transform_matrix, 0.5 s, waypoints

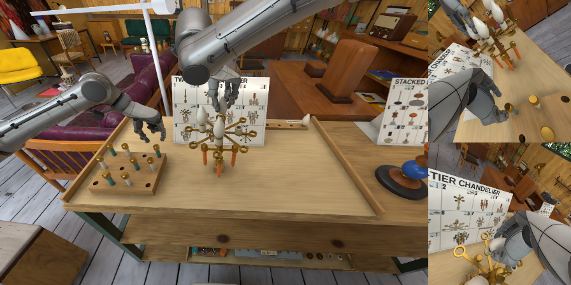R 613 0 1066, 0 1 -100, 72 -70 -1, 25, tips 15 30 134, 26 71 135, 7 72 135, -12 47 60. L 582 246 938, 0 0 -100, -26 97 0, 21, tips 14 -25 135, 16 -78 136, 7 -47 80, -11 -44 71. Base. Camera 138 6 1335, 74 3 -67, 4 -100 0
right matrix: 0.699 0.715 0.000 0.613 0.715 -0.699 0.014 0.000 0.010 -0.009 -1.000 1.066; gripper: 0.025; thumb: 0.015 0.030 0.134; index: 0.026 0.071 0.135; middle: 0.007 0.072 0.135; ring: -0.012 0.047 0.060
left matrix: -0.966 -0.257 0.000 0.582 -0.257 0.966 0.001 0.246 0.000 0.001 -1.000 0.938; gripper: 0.021; thumb: 0.014 -0.025 0.135; index: 0.016 -0.078 0.136; middle: 0.007 -0.047 0.080; ring: -0.011 -0.044 0.071
base: 0.000 0.000 0.000

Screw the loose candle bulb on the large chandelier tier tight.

right matrix: 0.945 0.328 0.003 0.612 0.328 -0.945 -0.006 -0.001 0.001 0.006 -1.000 1.065; gripper: 0.027; thumb: 0.015 0.029 0.134; index: 0.026 0.072 0.135; middle: 0.007 0.073 0.136
left index: 0.016 -0.077 0.136; middle: 0.007 -0.047 0.079
